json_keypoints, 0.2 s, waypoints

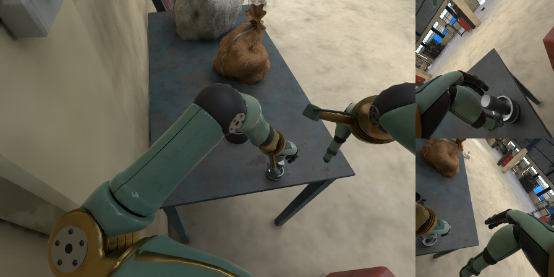R 455 -23 1055, 0 0 -100, 100 0 0, 81, tips 13 -10 103, 18 89 104, 3 89 105. L 490 46 835, 0 0 -100, -85 53 0, 52, tips 13 -7 105, 20 -72 105, 5 -72 105. Camera 117 44 1396, 47 33 -82, 58 -82 0
{"right": {"points": [455.0, -23.1, 1175.4, 404.4, -23.3, 1055.6, 505.0, -23.3, 1055.3], "thumb": [12.6, -10.2, 103.3], "index": [17.8, 89.0, 104.3], "middle": [3.4, 89.5, 105.3]}, "left": {"points": [490.7, 45.7, 955.4, 459.7, 64.7, 835.5, 521.1, 26.5, 835.4], "thumb": [13.0, -6.9, 104.7], "index": [19.6, -71.5, 105.0], "middle": [5.2, -72.1, 105.0]}}

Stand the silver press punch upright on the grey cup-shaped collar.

{"right": {"points": [454.2, -23.4, 1175.6, 403.6, -23.7, 1055.7, 504.2, -23.7, 1055.4]}, "left": {"points": [490.2, 43.5, 945.5, 461.0, 62.4, 825.5, 519.5, 25.8, 825.4], "thumb": [13.0, -8.4, 104.7], "index": [20.6, -70.1, 105.0], "middle": [5.2, -70.0, 105.0]}}
